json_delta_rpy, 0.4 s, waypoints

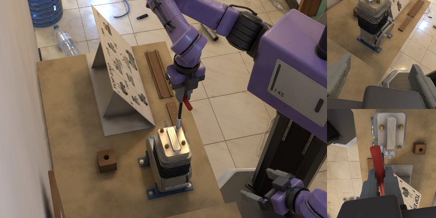R 359 -243 453, 0 0 -100, 91 -41 0, 13. L 395 63 365, -10 -80 -59, -99 13 0, 94. Base. Camera 1100 268 1592, -47 -37 -80, -66 75 5

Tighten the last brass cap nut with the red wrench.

{"right": {"position": {"x": 1.1, "y": -0.9, "z": 2.8}, "rotation": {"roll": 0.0, "pitch": 0.1, "yaw": -27.1}, "grip": 0.10}, "left": {"position": {"x": -0.3, "y": 0.0, "z": 0.0}}, "base": {"forward": -0.1, "left": 0.0, "turn_left": 0.0}}
